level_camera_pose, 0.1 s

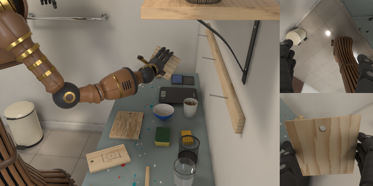R 95 529 1131, 36 19 91, 44 -90 1, 125, tips 0 -75 145, 23 68 147, 0 68 147, -23 68 147. L -532 291 1467, 0 100 0, 61 0 -80, 126, tips 0 76 145, 23 -74 147, 0 -74 147, -23 -74 147. Camera 777, -2 53 85, 100 3 0
R524632533536519591544410501125t500500500i500500500m500500500r500500500 L367573617500600500561500420126t500500500i500500500m500500500r500500500

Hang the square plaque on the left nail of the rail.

R526629533545512589548413487110t500525507i500487503m500487503r500487503
